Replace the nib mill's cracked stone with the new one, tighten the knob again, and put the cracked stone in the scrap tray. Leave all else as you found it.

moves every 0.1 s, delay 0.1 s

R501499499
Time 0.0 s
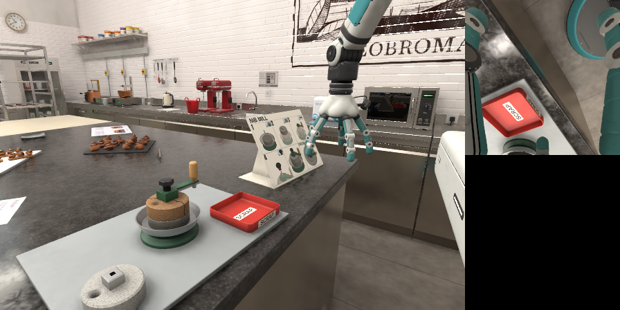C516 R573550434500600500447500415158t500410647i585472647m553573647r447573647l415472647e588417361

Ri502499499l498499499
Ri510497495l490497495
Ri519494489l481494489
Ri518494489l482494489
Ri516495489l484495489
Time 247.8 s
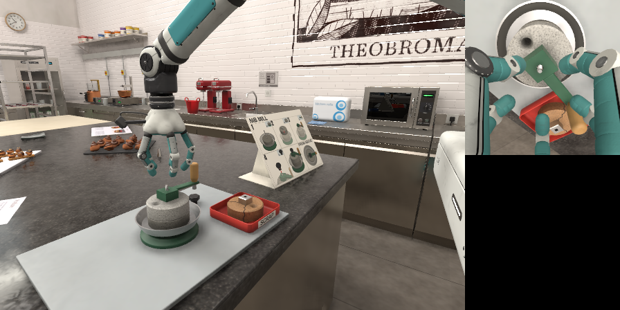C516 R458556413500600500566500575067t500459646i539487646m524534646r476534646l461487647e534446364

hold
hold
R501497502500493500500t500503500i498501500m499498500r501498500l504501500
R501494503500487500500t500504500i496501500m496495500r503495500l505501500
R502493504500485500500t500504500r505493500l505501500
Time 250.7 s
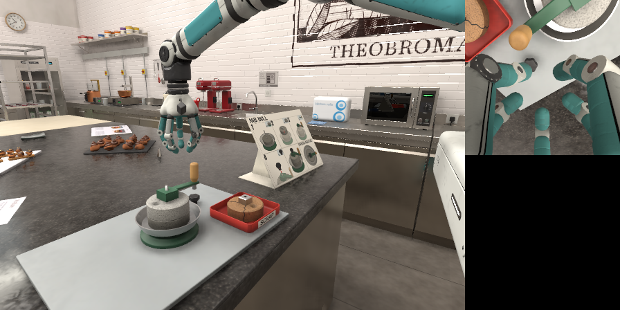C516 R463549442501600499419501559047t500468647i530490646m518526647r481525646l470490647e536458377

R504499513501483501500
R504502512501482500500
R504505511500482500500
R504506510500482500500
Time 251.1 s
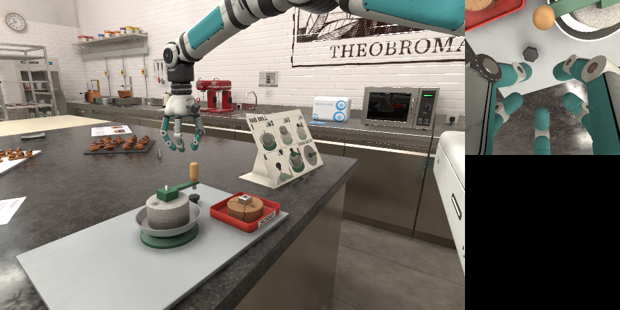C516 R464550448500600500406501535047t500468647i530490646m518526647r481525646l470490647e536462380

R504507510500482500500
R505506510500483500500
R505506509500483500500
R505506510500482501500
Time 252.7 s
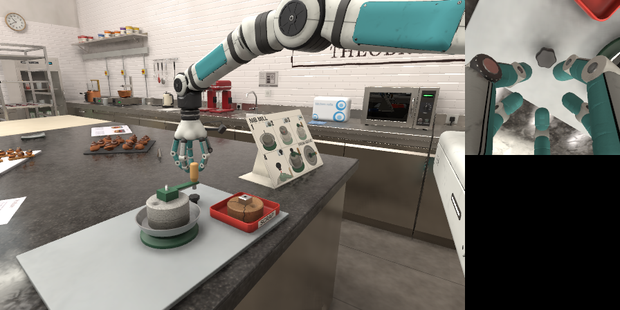C516 R468570456500600500420500440047t500468647i530490646m518526647r481525646l470490647e535477386

R502515498500495500500
R502514498500496500500
R502513498500496500500
R501513497500497500500
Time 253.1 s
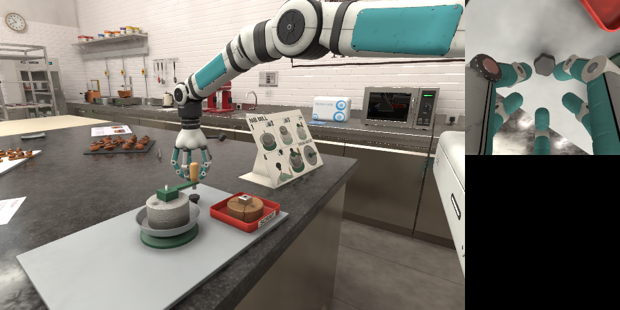C516 R468577456501600499425500434047t500468647i530490646m518526647r481525646l470490647e535481387

R501513498500497501500
R501507499
hold
R502499499
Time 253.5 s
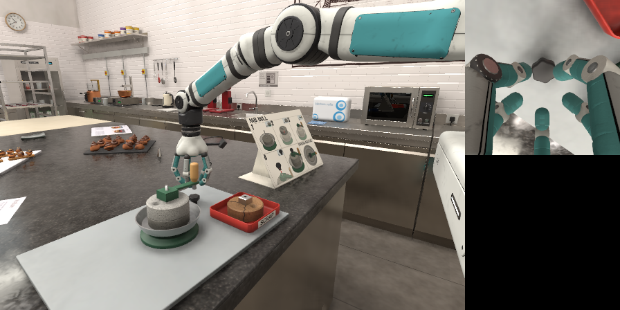C516 R468581455500600499426500432047t500468647i530490646m518526647r481525646l470490647e535483387

hold
hold
R501500499
R501502499
R501505498
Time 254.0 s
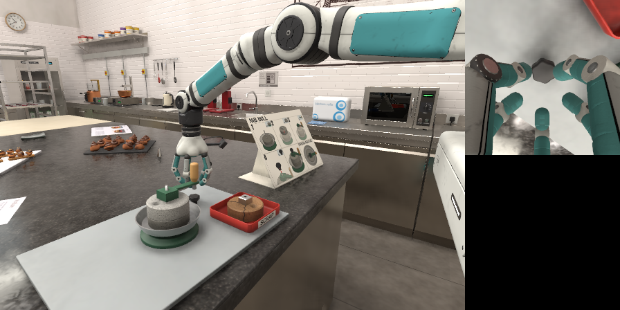C516 R468582455500600499426500432047t500468647i530490646m518526647r481525646l470490647e535483387

R501506498501500500500
R501507498
R501508499
R501509499
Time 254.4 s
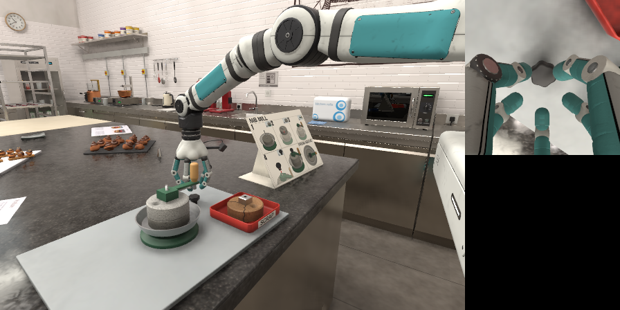C516 R468585455500600500426500432047t500468647i530490646m518526647r481525646l470490647e534485387

R501509499
R501509499
R501509499
R501509499
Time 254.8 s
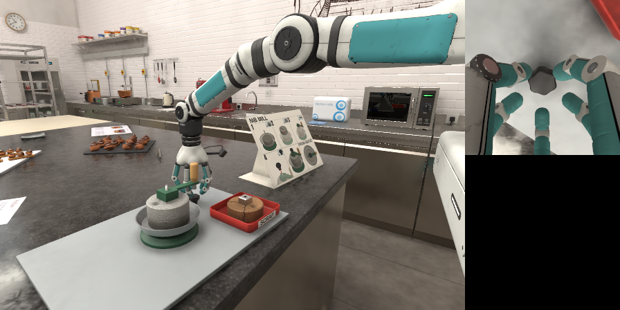C516 R468590455500600500426500432047t500468647i530490646m518526647r481525646l470490647e534488387

R501509499
R501508499
R501506499
R501505499
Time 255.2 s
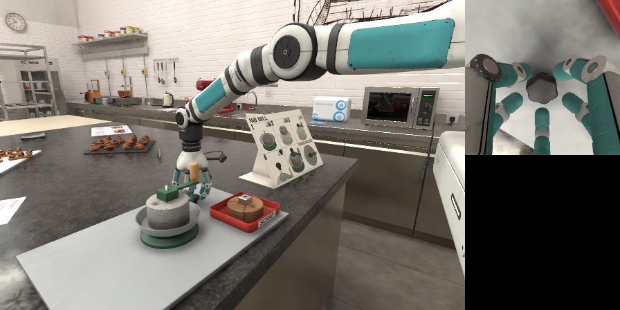C516 R468594455500600500426500432047t500468647i530490646m518526647r481525646l470490647e534491387

R501504499
hold
hold
hold
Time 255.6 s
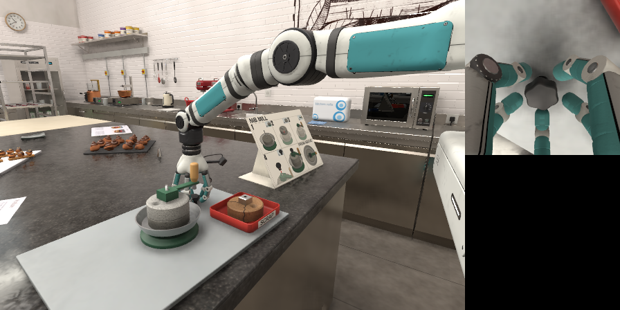C516 R468595454500600500426500432047t500468647i530490646m518526647r481525646l470490647e533492387

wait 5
Rt500504500i498501501m498496500r502498501l503501500
Rt500505500i496501501m497495500r503497501l505502500
Rt500505500m497495500
Rt500505500i494502500m496495500r504495500l505502500
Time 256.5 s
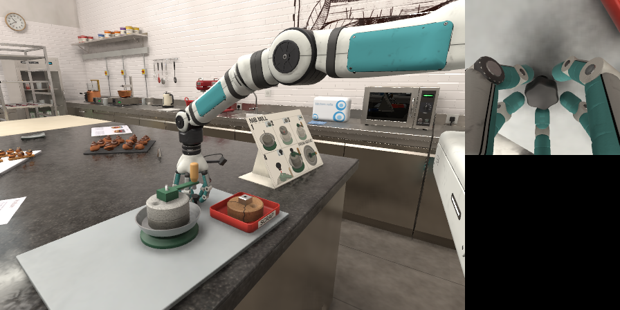C516 R468595454500600500426500432039t500473647i527491647m516522647r483523647l474492647e533492387

Rt500505500i494502500m496495500r504495500l505502500
Rt500505500i494502500m496495500r504495500l505502500
Rt500500499i494502499m499499499r504495499l501500499
Rt500502499i497501499m497497498r502497498l503501499
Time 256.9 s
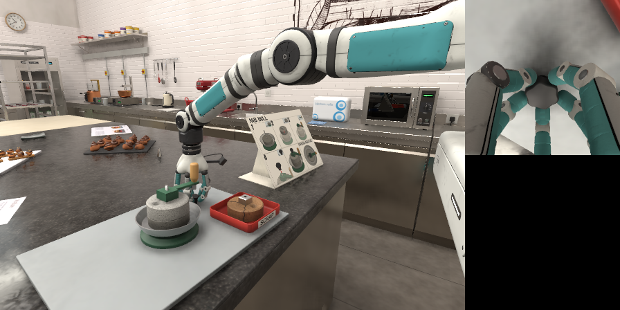C516 R468595454500600500426500432032t500475647i522493648m514519648r486519648l476492647e533492387

Rt500507497i491503496m493491495r506491495l510503496
Rt500512494i485505491m490486491r510487491l516505492
Rt500515493i481507489m488483489r512483489l520507489
hold
Rt500513494i482506490
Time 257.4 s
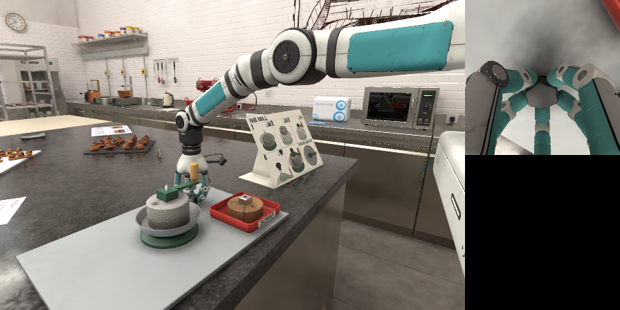C516 R468595454500600500426500432029t500477646i521493647m513518647r487518647l478493647e534492387

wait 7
R502497499501499500500
R502495499501497500500
R502492499500496500500
R501490500500496500500
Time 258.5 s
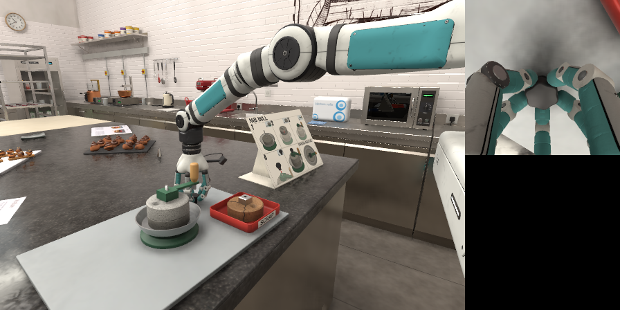C516 R468594454500600501428501430029t500477646i521493647m513518647r487518647l478493647e534490387

R501487501500494500500
R502485500500493500500
R502482500500492500500
R501479500500491500500
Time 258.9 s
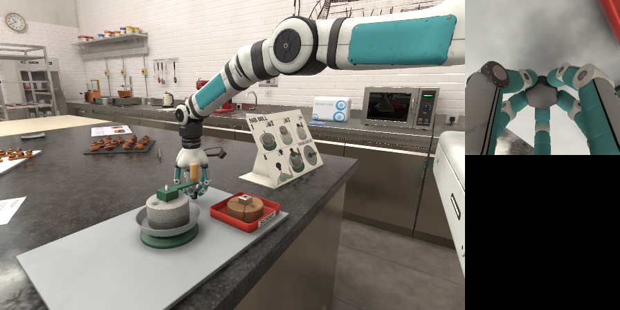C516 R468589455500600501435501424029t500477646i521493647m513518647r487518647l478493647e534485387

R500477500500490500500
R500475500500488500500
R500474500500488500500
R500474500500488500500
